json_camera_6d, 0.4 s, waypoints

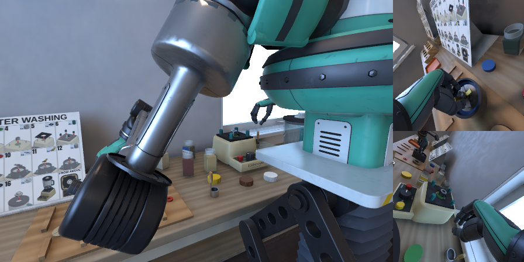R 311 -46 958, -23 94 25, -97 -24 0, 10, tips 15 35 124, 21 59 125, 4 60 125, -12 60 122, -27 62 109. L -241 143 573, 3 97 23, 99 -6 14, 14, tips 15 -27 124, 15 -67 125, 6 -43 74, -10 -40 66, -22 -39 60. Base. Camera 343, -3 -97 -24
{"right": {"position": [0.311, -0.046, 0.958], "rotation": [-0.061, 0.241, -0.969, -0.970, -0.241, 0.002], "gripper": 0.010, "thumb": [0.015, 0.035, 0.124], "index": [0.021, 0.059, 0.125], "middle": [0.004, 0.060, 0.125], "ring": [-0.012, 0.060, 0.122], "little": [-0.027, 0.062, 0.109]}, "left": {"position": [-0.241, 0.143, 0.573], "rotation": [-0.151, -0.225, 0.962, 0.988, -0.061, 0.141], "gripper": 0.014, "thumb": [0.015, -0.027, 0.124], "index": [0.015, -0.067, 0.125], "middle": [0.006, -0.043, 0.074], "ring": [-0.010, -0.040, 0.066], "little": [-0.022, -0.039, 0.060]}, "base": [0.000, 0.000, 0.000]}

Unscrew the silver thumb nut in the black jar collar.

{"right": {"position": [0.311, -0.046, 0.958], "rotation": [-0.061, 0.241, -0.969, -0.971, -0.241, 0.002], "gripper": 0.010, "thumb": [0.015, 0.035, 0.124], "index": [0.021, 0.059, 0.125], "middle": [0.004, 0.059, 0.125], "ring": [-0.012, 0.060, 0.122], "little": [-0.027, 0.061, 0.109]}, "left": {"position": [-0.242, 0.141, 0.572], "rotation": [0.292, -0.227, 0.929, 0.956, 0.045, -0.289], "gripper": 0.013, "thumb": [0.015, -0.027, 0.124], "index": [0.015, -0.067, 0.125], "middle": [0.006, -0.043, 0.075], "ring": [-0.010, -0.041, 0.066], "little": [-0.021, -0.039, 0.060]}, "base": [0.000, 0.000, 0.000]}
